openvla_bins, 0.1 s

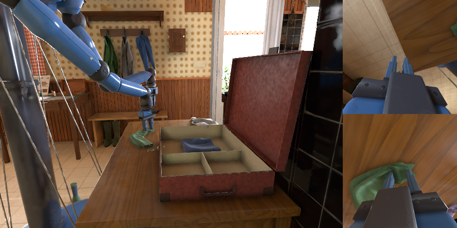R -141 90 1168, 6 95 30, 68 -26 69, 36. L -142 -70 1383, 2 97 25, -50 22 -84, 20. Base. Camera 388, -2 -97 -24

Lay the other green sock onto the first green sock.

128 121 127 128 128 128 99 128 128 128 128 128 128 54 128 128 128
